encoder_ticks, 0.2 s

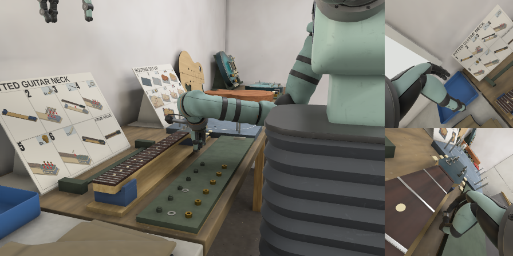R joints 16 -1 -18 86 26 -145 162, 400 -202 -3, 0 0 -100, 0 -100 0, 5, tips 15 25 91, 15 48 92, 5 37 55. L joints 77 75 -54 110 101 -95 82, 501 255 389, 0 0 -100, -100 0 0, 70, tips 12 2 105, 18 -80 105, 3 -81 105. Torso joints 384. Base. Camera 77 774 329, 32 -92 -24, -94 -33 0
2232,2034,1838,3022,2340,396,3888,5,15,25,91,15,48,92,5,37,55,2926,2905,1437,3300,3201,971,2979,70,12,2,105,18,-80,105,3,-81,105,384,0,0,2048

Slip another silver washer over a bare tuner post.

2232,2028,1846,3035,2346,373,3890,0,15,30,89,16,44,90,5,37,55,2925,2905,1437,3300,3200,972,2979,70,12,2,105,17,-80,105,3,-81,105,385,0,0,2048
